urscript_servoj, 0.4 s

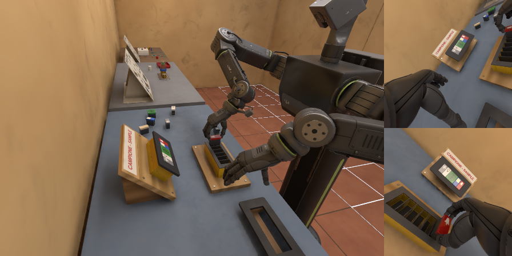R joints 112 19 -119 120 61 -71 111, 464 -17 105, -1 -1 -100, 100 -4 -1, 38, tips 13 14 104, 20 64 105, 6 65 105, -9 36 47, -18 35 43. L joints 116 74 -113 116 -96 53 -159, 500 281 172, 0 0 -100, -91 41 0, 81, tips 13 10 103, 18 -89 104, 3 -90 105, -11 -90 102, -24 -88 86. Torso joints 697. Base. Camera 748 598 539, -25 -82 -51, -96 27 4
servoj([1.9621, 0.3282, -2.0749, 2.0935, 1.0564, -1.2421, 1.9453]) # right
rq_move(134) # right
set_thumb([0.013, 0.014, 0.104]) # right
set_index([0.020, 0.064, 0.105]) # right
set_middle([0.006, 0.065, 0.105]) # right
set_ring([-0.009, 0.036, 0.047]) # right
set_little([-0.018, 0.035, 0.043]) # right
servoj([2.0166, 1.2944, -1.9717, 2.0274, -1.6676, 0.9302, -2.7809]) # left
rq_move(0) # left
set_thumb([0.013, 0.010, 0.103]) # left
set_index([0.018, -0.089, 0.104]) # left
set_middle([0.003, -0.090, 0.105]) # left
set_ring([-0.011, -0.090, 0.102]) # left
set_little([-0.024, -0.088, 0.086]) # left
set_torso([0.697])
set_base([0.000, 0.000, 0.0000])

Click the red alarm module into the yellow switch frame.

servoj([1.9487, 0.3230, -2.0815, 2.0835, 1.0442, -1.2409, 1.9497]) # right
rq_move(180) # right
set_thumb([0.015, 0.041, 0.097]) # right
set_index([0.019, 0.049, 0.102]) # right
set_middle([0.005, 0.052, 0.102]) # right
servoj([2.0161, 1.2934, -1.9719, 2.0259, -1.6670, 0.9296, -2.7815]) # left
